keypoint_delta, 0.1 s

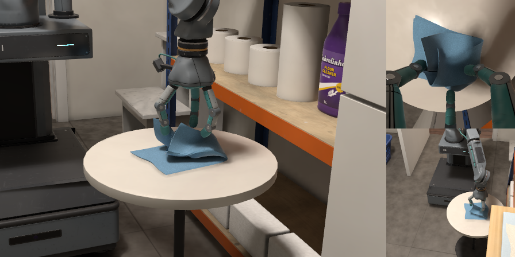R 5 365 1085, 0 100 0, 93 0 36, 68, tips 0 -54 147, 31 18 146, -31 18 147. Camera 896, 1 32 95, 100 -3 0

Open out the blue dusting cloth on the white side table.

R473484489496501498505501502t500500500i500500500m500500500
